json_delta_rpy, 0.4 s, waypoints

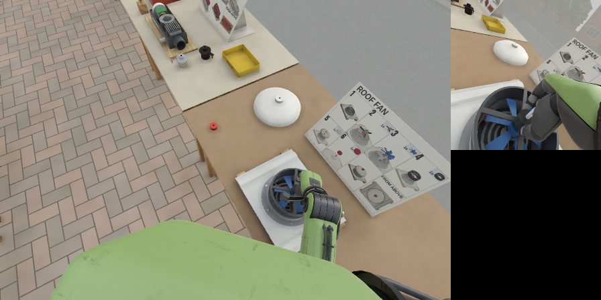R 388 -158 154, 2 10 -100, 99 -14 0, 14, tips 5 26 124, 16 66 125, 6 45 70, -10 41 62. Base. Camera 111 12 868, 44 12 -89, 26 -96 0

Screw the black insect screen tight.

{"arm": {"position": {"x": -1.3, "y": -4.4, "z": 0.7}, "rotation": {"roll": -0.7, "pitch": 0.0, "yaw": -0.2}, "grip": 0.21, "thumb": {"thumb_x": 10.0, "thumb_y": -3.3, "thumb_z": 0.5}, "index": {"index_x": -0.6, "index_y": 5.3, "index_z": -0.1}, "middle": {"middle_x": 0.3, "middle_y": -0.4, "middle_z": -0.2}, "ring": {"ring_x": 0.0, "ring_y": 0.0, "ring_z": -0.4}}}
